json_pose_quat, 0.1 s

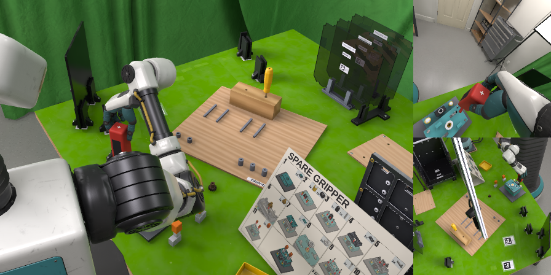R 510 -265 288, -6 5 -100, 64 77 0, 34, tips 24 20 126, 22 70 127, 4 67 125, -12 59 122, -27 61 109. Base. Camera -435 -99 1088, 69 -31 -66, -38 -92 3
{"arm": {"position": [0.510, -0.265, 0.288], "rotation": [0.034, -0.338, -0.940, -0.013], "gripper": 0.034, "thumb": [0.024, 0.020, 0.126], "index": [0.022, 0.070, 0.127], "middle": [0.004, 0.067, 0.125], "ring": [-0.012, 0.059, 0.122], "little": [-0.027, 0.061, 0.109]}, "base": [0.000, 0.000, 0.000]}

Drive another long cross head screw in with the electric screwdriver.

{"arm": {"position": [0.509, -0.264, 0.281], "rotation": [0.036, -0.342, -0.939, -0.013], "gripper": 0.018, "thumb": [0.028, 0.069, 0.105], "index": [0.020, 0.039, 0.115], "middle": [0.005, 0.048, 0.116], "little": [-0.027, 0.060, 0.109]}}
